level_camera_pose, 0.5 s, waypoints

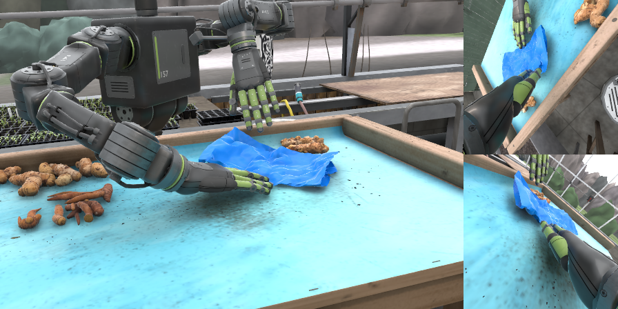R -41 318 638, 16 96 22, 80 -25 55, 30, tips 56 104 74, 27 142 98, 5 155 100, -18 146 97, -40 123 85. L 36 198 948, 17 92 36, -7 -35 93, 31, tips 54 -102 77, 26 -142 99, 4 -154 102, -17 -143 100, -39 -123 85. Camera 1181, -1 31 95, 100 5 0
R490580410516596522580475555030t500500500i500500500m500500500r500500500l500500500 L509549487517592536493465593031t500500500i500500500m500500500r500500500l500500500

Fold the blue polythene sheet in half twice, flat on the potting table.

R490580409514597521580476555029i500500501m500499502r500502497 L507560488517592536494464593030t500500501i501501501l500501501
